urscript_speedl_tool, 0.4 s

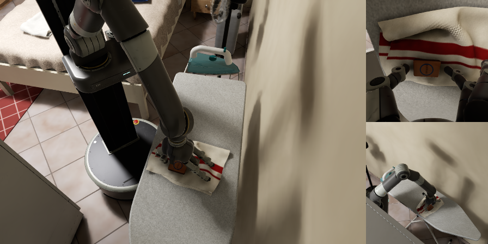R -22 854 422, 0 100 0, 95 0 -30, 86, tips 0 -56 176, 30 124 157, 0 54 178, -30 123 158. Camera 1763, 0 81 59, 100 0 0

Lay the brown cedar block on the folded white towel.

speedl(in_tool([0.010, 0.001, -0.120, 0.00, 0.00, 0.00]), a=5)
rq_move(54)
set_thumb([0.000, -0.041, 0.000])
set_index([0.000, 0.000, 0.000])
set_middle([0.000, 0.041, 0.000])
set_ring([0.000, 0.000, 0.000])
